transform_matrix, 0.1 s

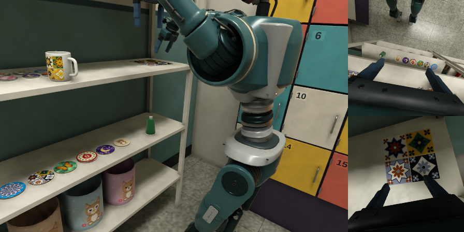R 624 -238 1183, 44 2 -90, 2 -100 -1, 90. L 402 109 1311, 0 0 -100, 0 100 0, 110. Camera -219 771 1302, 54 -76 -36, -79 -60 7
right matrix: 0.896 0.019 0.443 0.624 0.011 -1.000 0.019 -0.238 0.443 -0.012 -0.896 1.183; gripper: 0.090
left matrix: -1.000 -0.001 0.001 0.402 -0.001 1.000 -0.001 0.109 -0.001 -0.001 -1.000 1.311; gripper: 0.110

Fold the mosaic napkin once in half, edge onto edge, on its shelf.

right matrix: 0.917 0.009 0.398 0.663 0.007 -1.000 0.007 -0.247 0.398 -0.004 -0.917 1.187
left matrix: -1.000 -0.001 0.000 0.402 -0.001 1.000 -0.001 0.109 0.000 -0.001 -1.000 1.311
